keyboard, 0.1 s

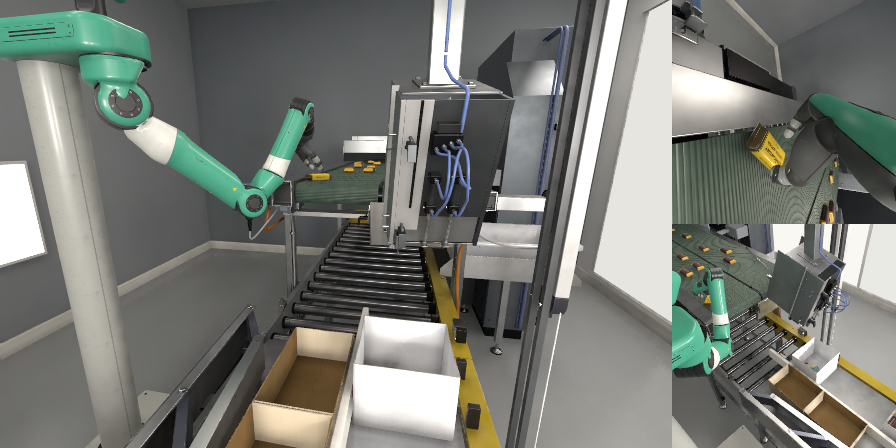R -87 82 1328, 48 83 28, -51 0 86, 37, tips 21 18 153, 21 98 155, 9 54 93. Camera 669, 0 24 97, 100 0 0

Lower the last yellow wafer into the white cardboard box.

> d2 f10 w1 z5
